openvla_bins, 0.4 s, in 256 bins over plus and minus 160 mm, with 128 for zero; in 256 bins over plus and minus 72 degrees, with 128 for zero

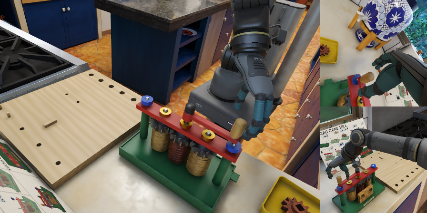R 158 21 405, -11 79 61, 7 62 -79, 62, tips 13 2 105, 18 77 105, 4 77 106. Base. Camera 471, 11 -79 -61

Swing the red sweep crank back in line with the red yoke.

127 92 112 127 132 131 255 128 124 127 128 133 127 128 133 128 128 128 128
